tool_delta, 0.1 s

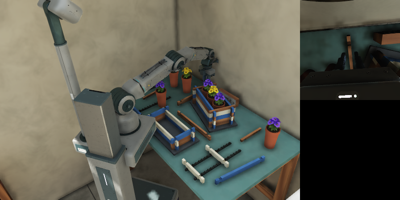R 296 1056 1613, 0 100 0, 54 0 -84, 25. Base. Camera 1913, -5 59 81, 100 9 0

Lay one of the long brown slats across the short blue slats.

R500500533500500500500 B500500500
